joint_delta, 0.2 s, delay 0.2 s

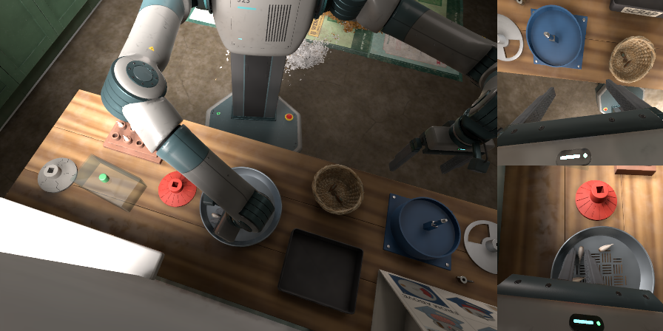R joints 103 5 -124 72 -69 87 -8, 647 -102 20, -16 -37 -92, -91 40 0, 20. L joints 72 65 -49 111 91 -115 43, 520 433 158, 0 0 -100, 0 -100 0, 128. Torso joints 606. Base. Camera 847 -25 851, -40 1 -91, -4 100 2

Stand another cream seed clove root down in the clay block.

R499499499501498499497488 L500499500499500500500500 B500500500
